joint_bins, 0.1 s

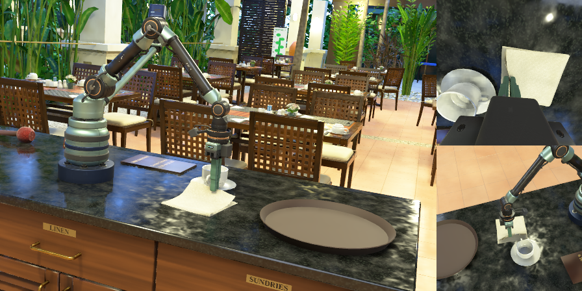R joints -3 38 100 41 11, 436 27 41, 0 0 -100, -13 -99 0, 3. Camera 968 -1354 492, -35 91 -21, 92 37 8

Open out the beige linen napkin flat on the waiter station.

131 126 129 129 125 20
